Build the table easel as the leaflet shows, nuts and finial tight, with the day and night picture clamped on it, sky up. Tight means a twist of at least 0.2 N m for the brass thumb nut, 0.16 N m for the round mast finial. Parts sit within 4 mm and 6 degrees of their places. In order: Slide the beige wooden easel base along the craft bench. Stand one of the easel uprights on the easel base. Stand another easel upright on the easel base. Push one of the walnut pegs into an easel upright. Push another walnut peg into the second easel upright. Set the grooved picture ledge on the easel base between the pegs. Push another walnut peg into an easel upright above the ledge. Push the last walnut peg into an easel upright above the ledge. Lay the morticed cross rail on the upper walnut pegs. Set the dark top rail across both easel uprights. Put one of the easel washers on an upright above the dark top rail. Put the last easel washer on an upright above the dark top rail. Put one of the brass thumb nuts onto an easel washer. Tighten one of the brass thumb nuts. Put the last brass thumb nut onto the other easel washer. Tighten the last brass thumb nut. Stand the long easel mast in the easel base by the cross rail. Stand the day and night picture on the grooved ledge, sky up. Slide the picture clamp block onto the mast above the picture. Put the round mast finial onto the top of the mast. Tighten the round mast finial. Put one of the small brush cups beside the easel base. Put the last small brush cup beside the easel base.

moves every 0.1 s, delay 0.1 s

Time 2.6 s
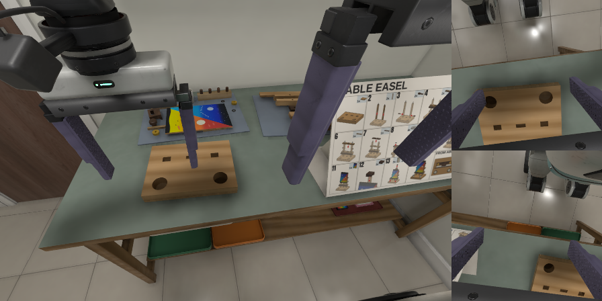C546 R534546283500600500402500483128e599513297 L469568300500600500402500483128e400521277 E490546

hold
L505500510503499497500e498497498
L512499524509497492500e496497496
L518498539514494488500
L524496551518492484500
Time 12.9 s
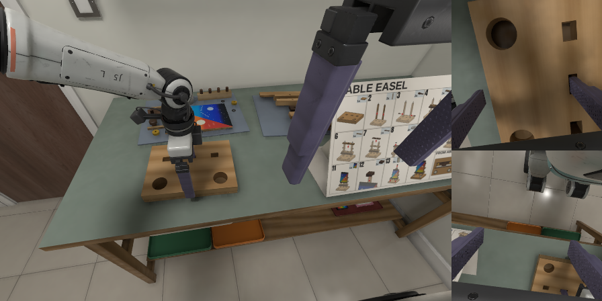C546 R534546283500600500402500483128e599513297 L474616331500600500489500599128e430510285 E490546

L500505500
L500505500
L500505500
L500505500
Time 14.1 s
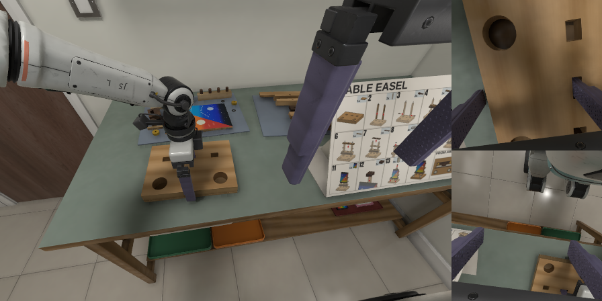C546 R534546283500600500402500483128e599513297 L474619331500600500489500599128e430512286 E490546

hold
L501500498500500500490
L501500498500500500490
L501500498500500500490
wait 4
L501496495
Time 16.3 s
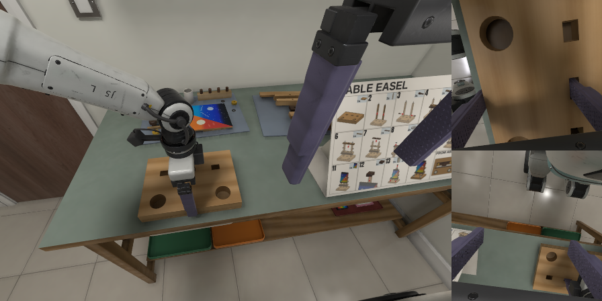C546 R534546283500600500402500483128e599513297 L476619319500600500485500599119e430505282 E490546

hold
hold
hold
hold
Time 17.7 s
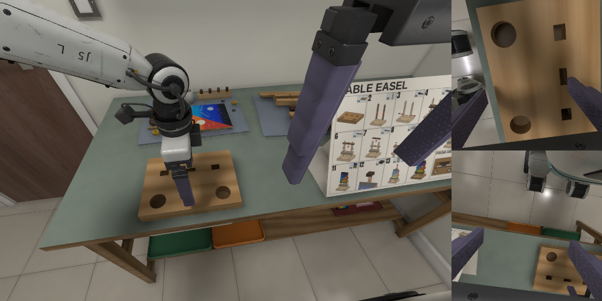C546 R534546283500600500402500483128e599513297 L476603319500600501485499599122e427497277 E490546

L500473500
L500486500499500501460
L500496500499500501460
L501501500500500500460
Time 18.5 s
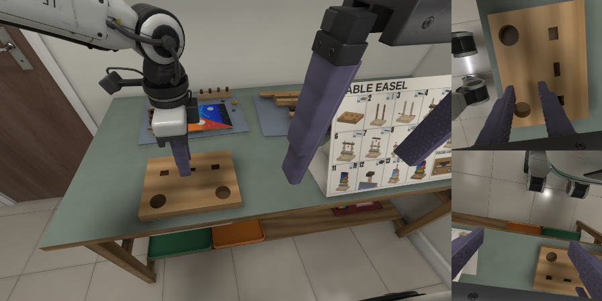C546 R534546283500600500402500483128e599513297 L476591319500600500485500599031e426493273 E490546

hold
R500496500e500496500 L500496500e500496500
R500489500e500489500 L500489500e500489500
R500482500e500482500 L500482500e500482500
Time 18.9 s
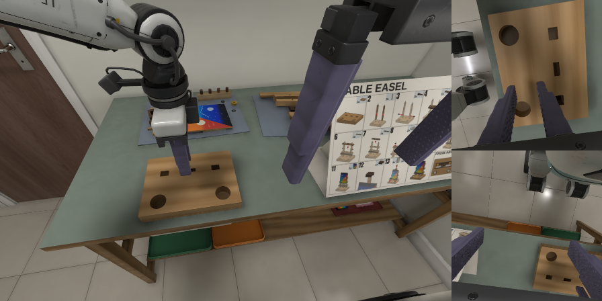C546 R534545283500600500402500483128e599514297 L476590319500600500485500599032e425494273 E490546

R500477500e499478500 L500477500e499479499
R500475500e498477500 L500475500e499478499
R500476500e499478500 L500476500e500478499
R500479500e500479500 L500479500e500479500
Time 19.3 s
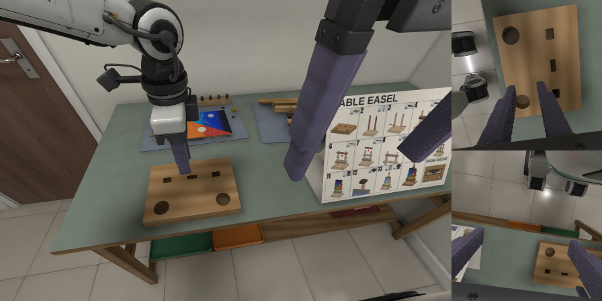C546 R534544283500600500402500483128e599514297 L476589319500600500485500599032e425494272 E490546

R500479500e500479500 L500479500e500479500
R500479500e500479500 L500479500e500479500
R500479500e500479500 L500479500e500479500
R500480500e500479500 L500480500e500479500
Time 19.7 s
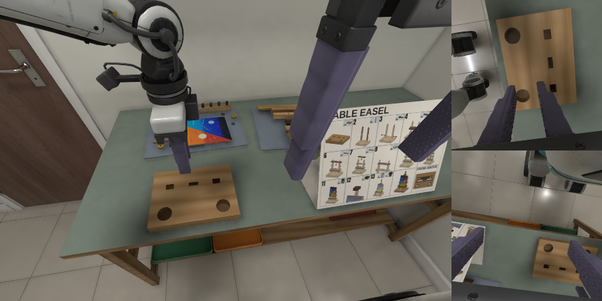C546 R534544283500600500402500483128e598514297 L476589319500600500485500599032e425494272 E490546

R500480500e500479500 L500480500e500479500
R500483500e501481500 L500483500e500480501
R500488500e502485500 L500489500e501484502
L500496500
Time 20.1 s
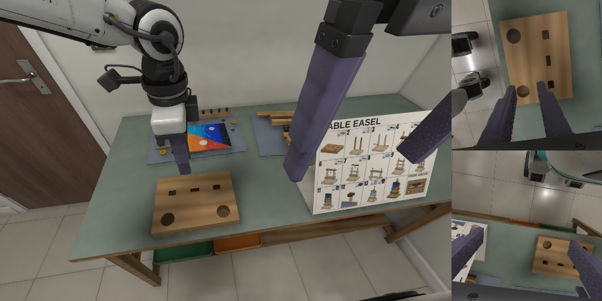C546 R534545283500600500402500483128e599514297 L476590319500600500485500599032e425494273 E490546

hold
hold
hold
hold
L500499500 B499500500
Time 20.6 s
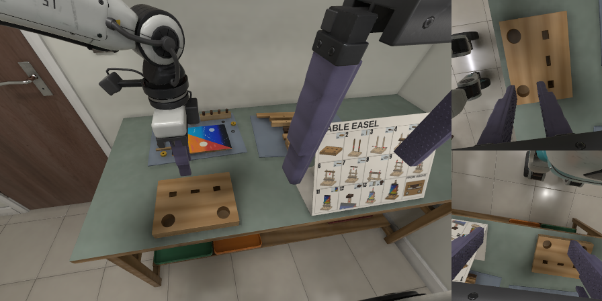C546 R534546283500600500402500483128e599513297 L476591319500600500485500599032e426493273 E490546

B492500500
B481500500
B468500500
B456500500
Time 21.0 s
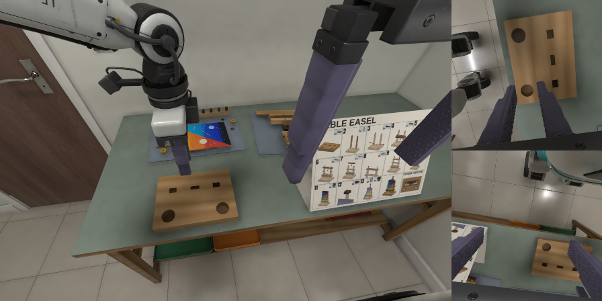C546 R534546283500600500402500483128e599513298 L476591319500600500485500599032e425493274 E490546

B447500500
B442500500
B439500500
B438500501
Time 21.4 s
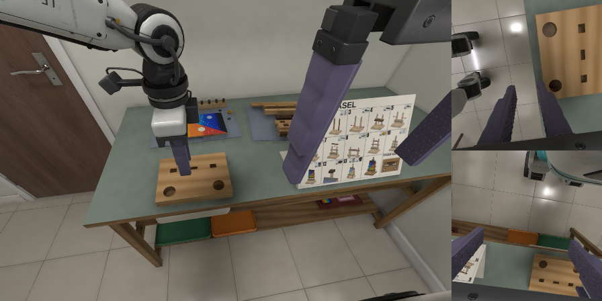C546 R534545283500600500402500483128e598513300 L476591319500600500485500599032e425493276 E490546

B440500501
B446500500
B454500500
B463500500
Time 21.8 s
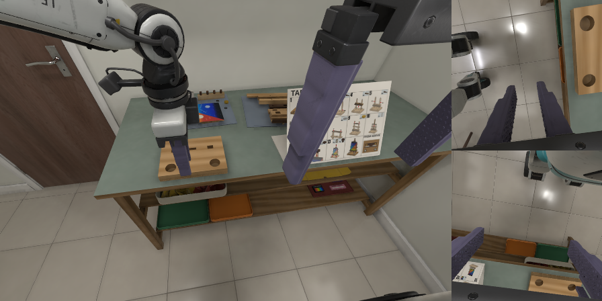C546 R534545283500600500402500483128e598513300 L476590319500600501485499599032e425493276 E490546

B474500500
B487500500
B498500497
B502500489
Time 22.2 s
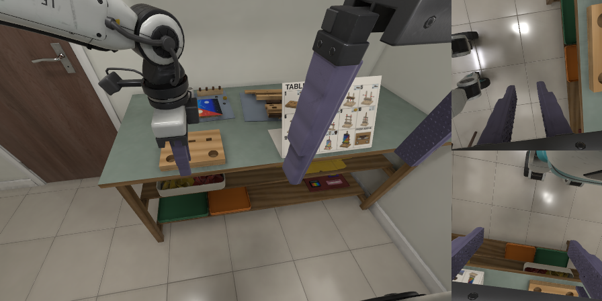C546 R534545283500600500402500483128e599513297 L476590319500600501485499599032e425493273 E490546

B501500479
B499500469
B499500459
L501500500 B499500450
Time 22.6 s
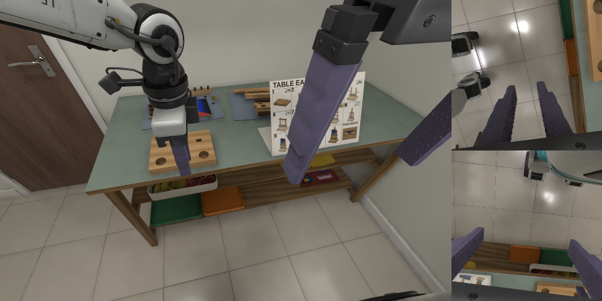C546 R534545283500600500402500483128e598513298 L476591319500600500485500599032e424493272 E490546

B500500442
R501500500 L501500500 B500500435
R501500499 B500500430
B500500426
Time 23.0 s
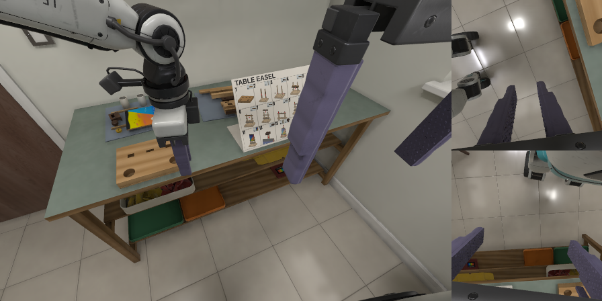C546 R534545283500600500402500483128e597513299 L476591319500600500485500599032e424493271 E490546

B500500423
B500500422
B500500422
B500500424
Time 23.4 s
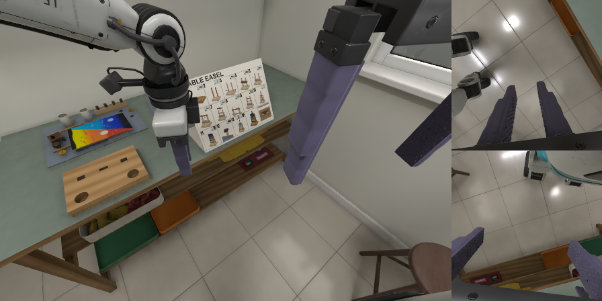C546 R534546283500600500402500483128e597513299 L476591319500600500485500599032e424493271 E490546

B500500427
B500500431
B500500436
B500500443
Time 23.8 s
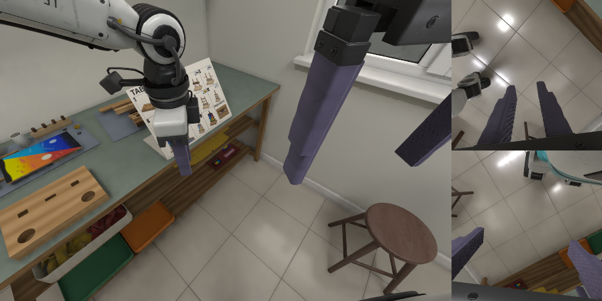C546 R534546283500600500402500483128e597513299 L476591319499600500485500599032e424493271 E490546

B500500452
B500500461
B500500470
L499500500 B500500480
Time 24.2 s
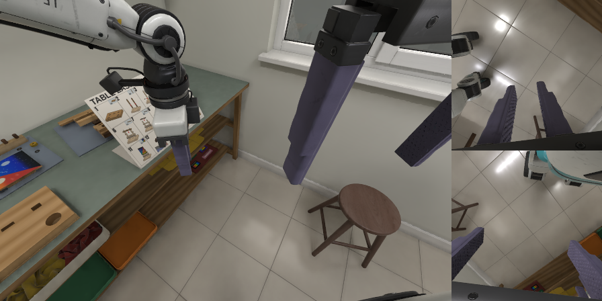C546 R534546283500600500402500483128e598513298 L476591319500600500485500599032e425493272 E490546

R499500500 B500500490
B502500497
R499500501 L499500500 B508500500
B515500501
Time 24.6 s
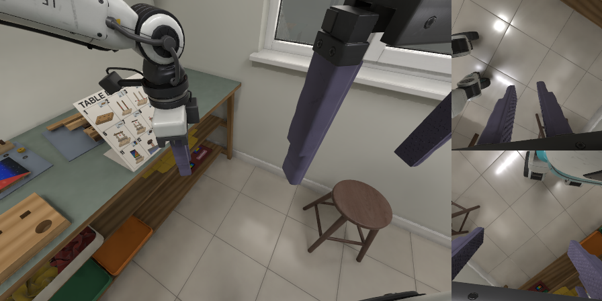C546 R534545283500600500402500483128e599513297 L476591319500600500485500599032e426493273 E490546

B523500501
B529500500
B536500500
B542500500
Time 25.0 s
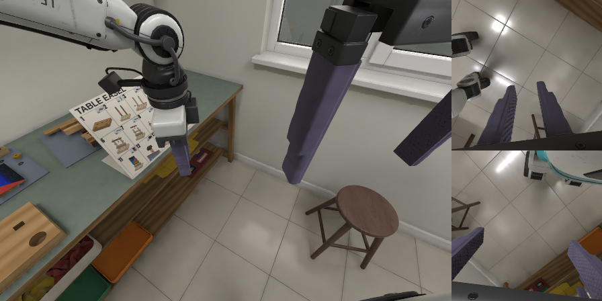C546 R534546283500600500402500483128e599513295 L476591319500600500485500599032e426493271 E490546

B548500500
B552500500
B557500500
R500500500 B561500500
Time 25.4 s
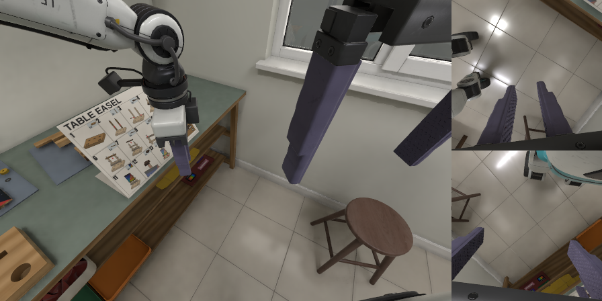C546 R534546283500600500402500483128e599513294 L476591319500600500485500599032e426493270 E490546

B564500501
B567500501
B569500500
B570500500
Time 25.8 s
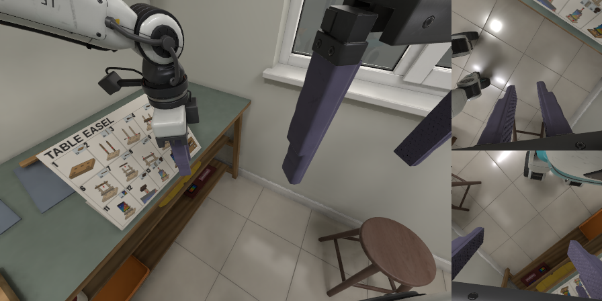C546 R534545283500600500402500483128e600513293 L476591319500600500485500599032e426493269 E490546

B571500500
B571500501
B570500501
B568500500
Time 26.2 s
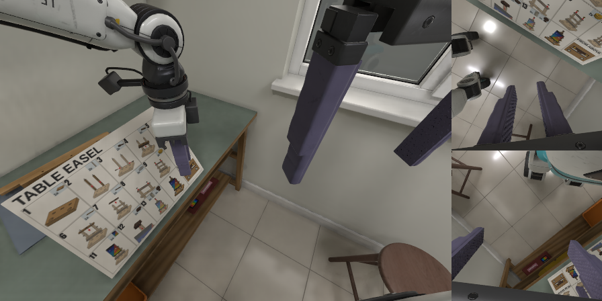C546 R534546283500600500402500483128e600513293 L476591319500600500485500599032e426493269 E490546

B565500500
B562500500
B559500501
B555500501
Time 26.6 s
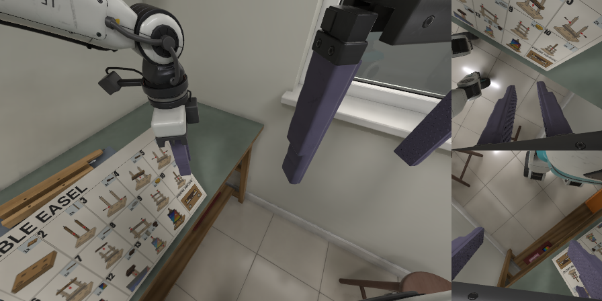C546 R534546283500600500402500483128e600513293 L476591319500600500485500599032e426493270 E490546

B550500500
B544500500
B538500500
B532500500
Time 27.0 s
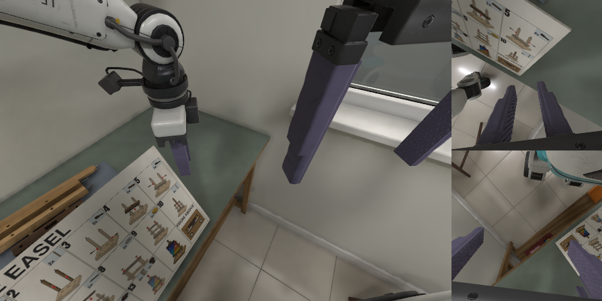C546 R534546283500600500402500483128e599513294 L476591319500600500485500599032e426493271 E490546

B525500500
B518500500
B511500500
hold
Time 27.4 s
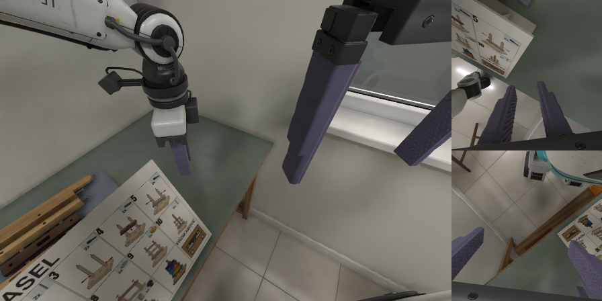C546 R534546283500600500402500483128e599513296 L476591319500600500485500599032e426493272 E490546

hold
hold
E507498
E528491
